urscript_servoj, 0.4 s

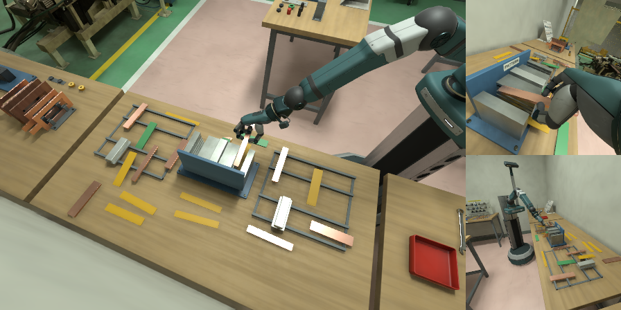R joints 3 61 69 1 36, 833 -7 138, 30 34 -89, 85 -51 9, 7, tips 18 31 107, 19 61 109, 7 45 62. Torso joints 743. Base. Camera 957 444 842, -8 -49 -87, -98 18 -1
servoj([0.0512, 1.0637, 1.2123, 0.0143, 0.6278])
rq_move(236)
set_thumb([0.018, 0.031, 0.107])
set_index([0.019, 0.061, 0.109])
set_middle([0.007, 0.045, 0.062])
set_torso([0.743])
set_base([0.000, 0.000, 0.0000])

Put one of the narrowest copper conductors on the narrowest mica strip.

servoj([0.0519, 1.1470, 1.1875, -0.0505, 0.6497])
rq_move(255)
set_thumb([0.019, 0.046, 0.098])
set_index([0.021, 0.044, 0.098])
set_base([0.000, 0.000, -0.0001])
